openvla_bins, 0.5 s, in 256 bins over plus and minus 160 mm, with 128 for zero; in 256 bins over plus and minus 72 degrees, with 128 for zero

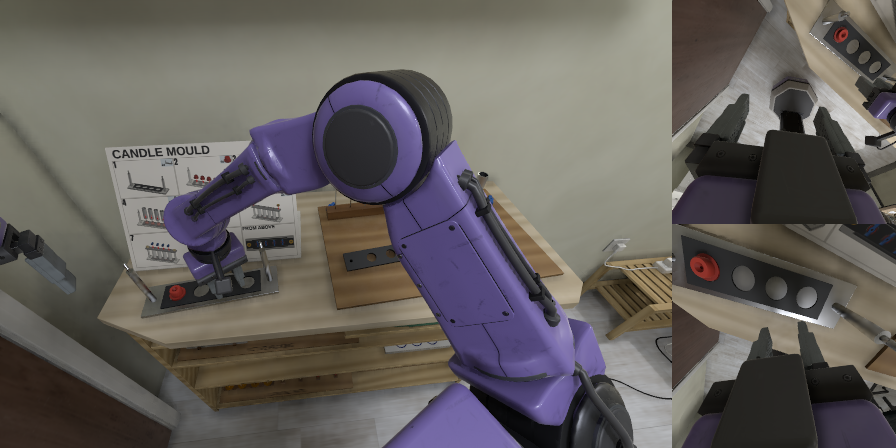R -228 129 592, -6 67 74, 78 -43 46, 39. L -412 99 362, 0 73 69, 83 -39 41, 94. Base. Head -34 43. Camera 1426, 0 -73 -69

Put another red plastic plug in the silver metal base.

193 128 126 125 155 152 105 128 128 128 128 128 128 255 128 128 128 128 128
